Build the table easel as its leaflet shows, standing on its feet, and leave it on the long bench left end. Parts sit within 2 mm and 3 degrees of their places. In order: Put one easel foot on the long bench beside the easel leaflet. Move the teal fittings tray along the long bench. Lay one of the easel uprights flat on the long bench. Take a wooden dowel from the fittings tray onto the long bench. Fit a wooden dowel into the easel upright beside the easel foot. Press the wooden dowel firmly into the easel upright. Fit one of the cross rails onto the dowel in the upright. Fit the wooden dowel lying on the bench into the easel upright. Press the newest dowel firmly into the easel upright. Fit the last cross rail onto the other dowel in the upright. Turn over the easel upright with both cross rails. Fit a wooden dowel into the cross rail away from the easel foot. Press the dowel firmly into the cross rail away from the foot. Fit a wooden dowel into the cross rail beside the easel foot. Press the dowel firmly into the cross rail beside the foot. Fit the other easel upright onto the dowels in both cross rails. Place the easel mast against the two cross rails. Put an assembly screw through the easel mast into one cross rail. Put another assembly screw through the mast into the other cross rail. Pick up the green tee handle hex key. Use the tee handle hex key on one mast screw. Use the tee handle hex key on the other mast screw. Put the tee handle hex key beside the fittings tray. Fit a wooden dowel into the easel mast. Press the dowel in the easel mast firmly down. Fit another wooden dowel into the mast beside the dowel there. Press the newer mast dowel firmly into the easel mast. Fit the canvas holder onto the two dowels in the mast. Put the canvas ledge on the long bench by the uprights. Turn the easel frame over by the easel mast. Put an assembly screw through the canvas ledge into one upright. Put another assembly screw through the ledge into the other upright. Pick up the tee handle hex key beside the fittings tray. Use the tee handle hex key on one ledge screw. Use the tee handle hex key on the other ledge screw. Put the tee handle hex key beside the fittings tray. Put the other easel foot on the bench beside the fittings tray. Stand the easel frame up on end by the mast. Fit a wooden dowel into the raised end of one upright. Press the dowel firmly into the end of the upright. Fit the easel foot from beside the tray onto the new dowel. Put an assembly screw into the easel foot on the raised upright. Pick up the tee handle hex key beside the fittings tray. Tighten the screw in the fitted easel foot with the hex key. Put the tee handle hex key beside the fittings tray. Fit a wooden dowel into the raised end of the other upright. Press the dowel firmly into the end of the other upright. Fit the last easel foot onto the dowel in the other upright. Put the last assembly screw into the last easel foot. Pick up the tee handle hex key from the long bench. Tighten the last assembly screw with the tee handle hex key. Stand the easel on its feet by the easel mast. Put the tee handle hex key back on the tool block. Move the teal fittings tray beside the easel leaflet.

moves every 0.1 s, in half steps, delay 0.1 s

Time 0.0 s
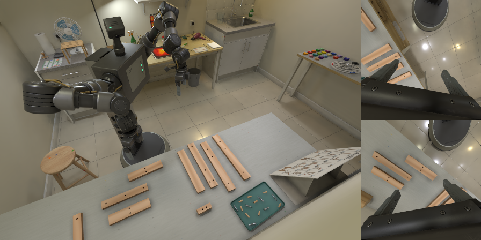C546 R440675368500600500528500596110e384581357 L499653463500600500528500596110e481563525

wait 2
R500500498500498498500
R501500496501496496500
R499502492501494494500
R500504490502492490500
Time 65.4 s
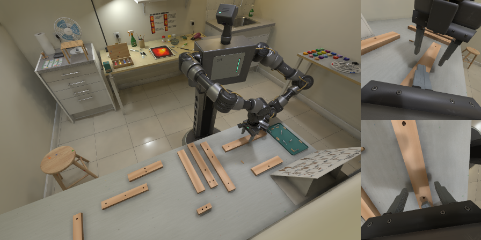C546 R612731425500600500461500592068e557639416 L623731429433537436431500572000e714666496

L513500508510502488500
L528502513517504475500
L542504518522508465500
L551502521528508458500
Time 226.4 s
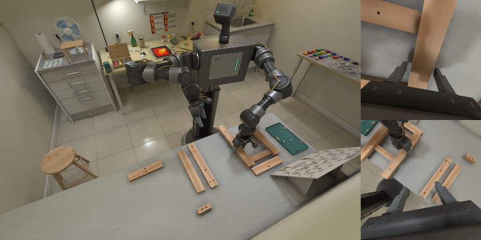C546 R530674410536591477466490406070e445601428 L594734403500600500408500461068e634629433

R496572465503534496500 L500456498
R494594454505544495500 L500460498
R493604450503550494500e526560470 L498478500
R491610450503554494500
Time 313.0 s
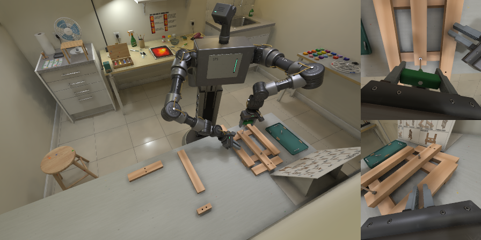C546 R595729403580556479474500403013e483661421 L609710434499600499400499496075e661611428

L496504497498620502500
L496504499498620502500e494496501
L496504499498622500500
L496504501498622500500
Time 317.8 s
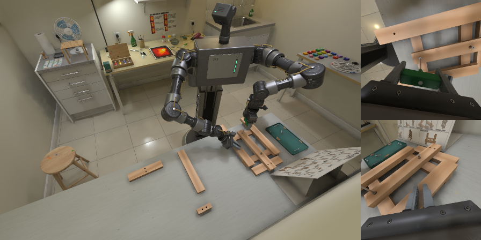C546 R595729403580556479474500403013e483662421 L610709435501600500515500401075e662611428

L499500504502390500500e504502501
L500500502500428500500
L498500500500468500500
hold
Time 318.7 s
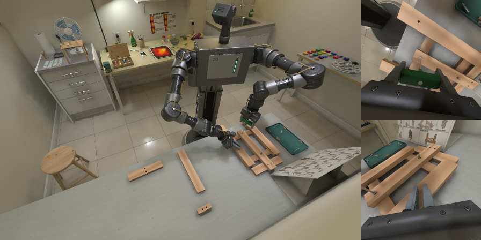C546 R595729403580556479474500403013e483662421 L609709436501600501563500422075e662612428

L500508498500508500500
L500506498500544500500
L501504496498586500500
L501502494498612500500e496494499
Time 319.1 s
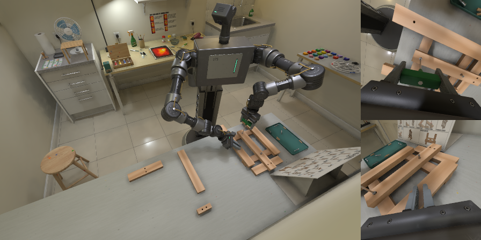C546 R595729403580556478474500403013e483662421 L609710436501600500547500412075e662613428

L501500494500620500500
L501502494500620500500
L499504494498622500500e496494499
L499504496498622500500
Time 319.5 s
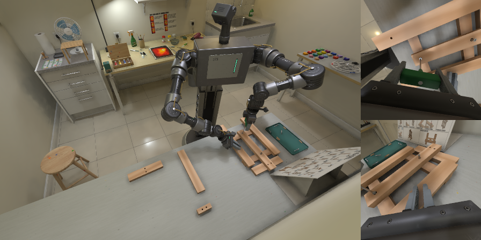C546 R595729403580556479474500403013e483662421 L610710435501600499470500405075e662612428

L497506495498622500500
L497506495498622500500
L497506495498622500500e496494499
L496506497500622500500
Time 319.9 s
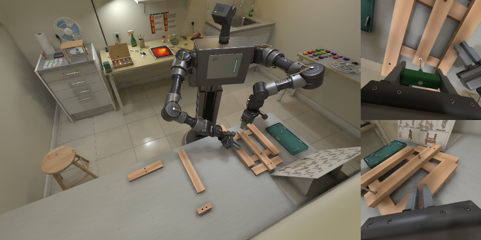C546 R595729403580556478474500403013e483662421 L609711435500600498410499457075e661611428

L494506497498622500500
L494506499498622500500
L496506499498622500500
L496506499500622500500e496496499
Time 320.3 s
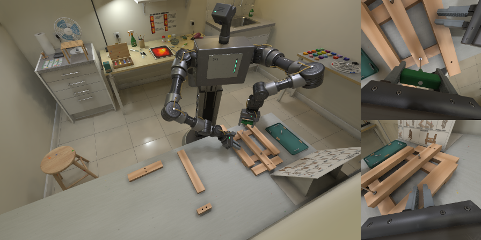C546 R595729403580556478474500403013e483662421 L608711435499600498407500536075e661610428

L498504500500622500500
L498504502500622500500
L498504502498622500500
L500504502498622500500e494496499
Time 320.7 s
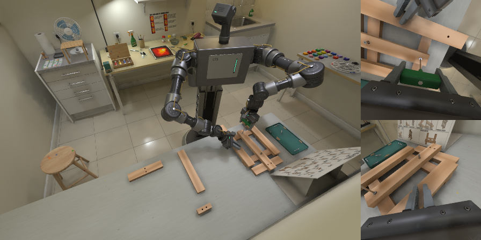C546 R595729403580556479474500403013e483662421 L608711435498600500462500593075e660609428

L500504502500622500500
L500504502500622500500
L502504502500622500500e496494499
L502504500500622500500
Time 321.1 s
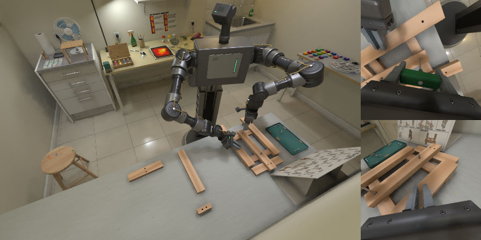C546 R595729403580556479474500403013e483661421 L607711436499600501542500591075e659609428

L502504500500622500500
L504504501500622500500e496496499
L504504499500616502500
L502504498500576500500
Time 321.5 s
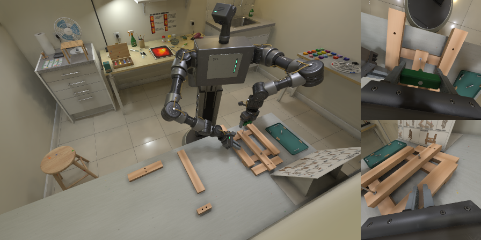C546 R595729403580556479474500403013e483661421 L608711436499600501597500524075e659607428

L500504498500536500500
hold
hold
hold
L500500498498500500500
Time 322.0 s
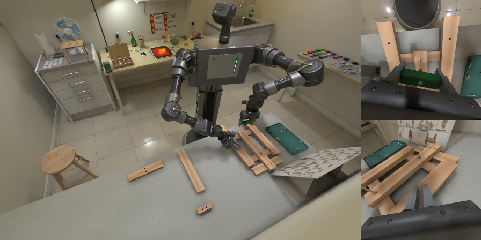C546 R595729403580556478474500403013e483661421 L608711436500600502600500510075e658607428

L500494498
L500490498500500500500
L498488498500492500500
L498494498500454500500e500492502
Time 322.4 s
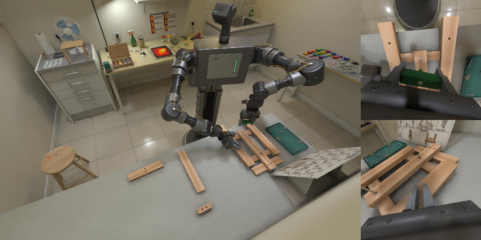C546 R595729403580556479474500403013e483661421 L608710436500600501600500510075e658606428

L496498497500412500500
L497500495500388500500
L497500495500384502500e506504501
L499500494500384502500
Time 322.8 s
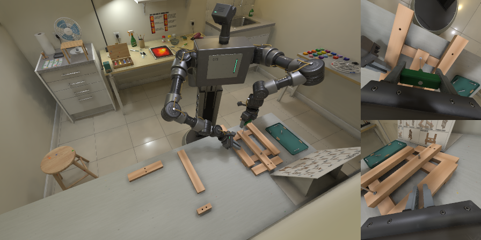C546 R595729403580556479474500403013e483662421 L608709436499600501570500571075e659606428

L499500496502382502500
L499500496502380500500
L499500494502382500500e498502500
L499500494500382500500
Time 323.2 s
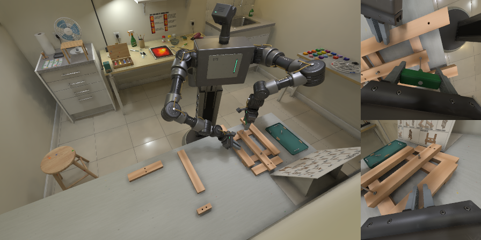C546 R595729403580556479474500403013e483662421 L608709435498600500506500600075e660607428

L501500494500384500500
L503502496500384500500
L503502496500384500500e502502498
L503502496500382500500
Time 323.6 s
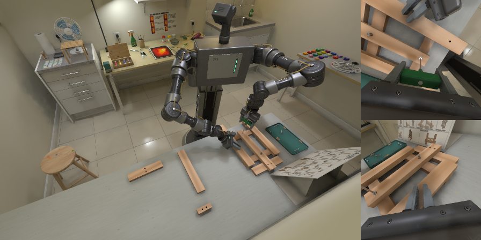C546 R595729403580556479474500403013e483661421 L608709435498600498425500566075e660608428

L503500496502382500500
L505500497502382500500e502500500
L505500497500382500500
L504500499500384500500
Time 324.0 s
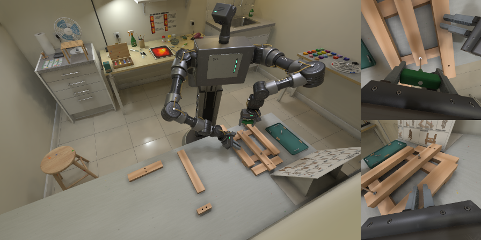C546 R595729403580556479474500403013e483661421 L609709434500600498400499491075e660609428

L504500501500382500500
L506500501502382500500e504502501
L504500501502382500500
L504500501500382500500
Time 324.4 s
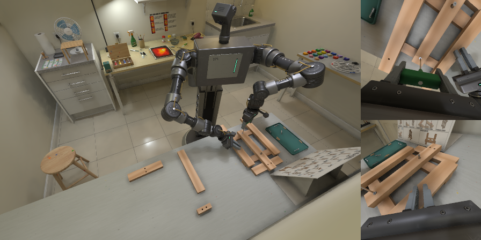C546 R595729403580556479474500403013e483661421 L609709435501600499437499422075e661609428

L502500502500382500500e500502500
L502500502500382500500
L500500502502382500500
L499500504502382500500e502504500
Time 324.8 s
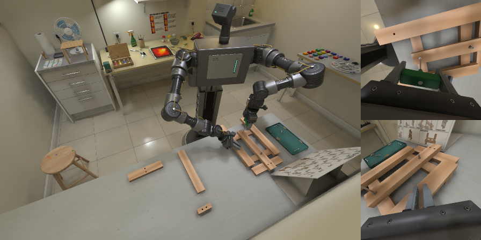C546 R595729403580556479474500403013e483662421 L609709435501600500514499401075e661611428

L499500504502390500500
L500500502500428500500
L500500500500468500500
L500502498
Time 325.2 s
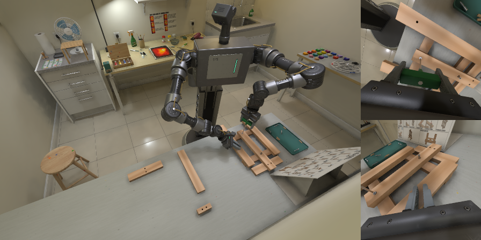C546 R595729403580556479474500403013e483662421 L609709436501600501562500421075e661611428

hold
hold
L500504498
L500508498500500502500
L500510498
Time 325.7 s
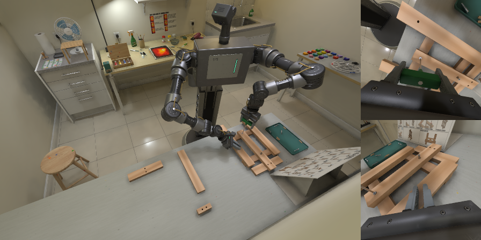C546 R595729403580556479474500403013e483662421 L609710436501600501562500422075e662612428

L502508500500506500500
L500504498500540500500
L501502496500578500500e496494499
L501502494500600500500
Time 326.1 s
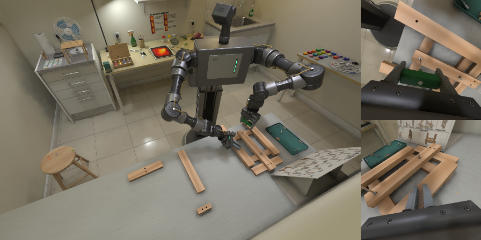C546 R595729403580556478474500403013e483662421 L609711436501600500548500412075e662612428

L501502494498604500500
L499504494498606500500e494498499
L499504494498606500500
L497504493498606500500
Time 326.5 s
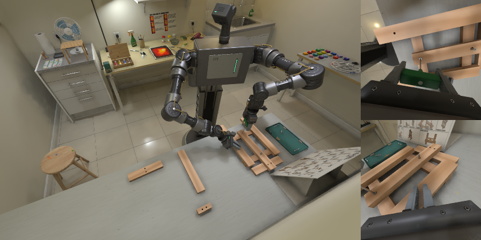C546 R595729403580556478474500403013e483662421 L610711435501600499487499401075e661612428

L497502493498604500500e496494499
L497504495498610500500
L497504495498610500500
L497504495498610502500e496496501
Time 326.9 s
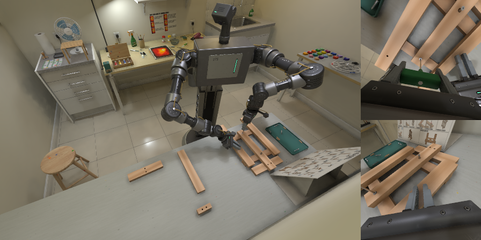C546 R595729403580556478474500403013e483662421 L609711435501600499425499434075e660611428

L497504495500604502500
L496504497500568500500
L498504498
hold
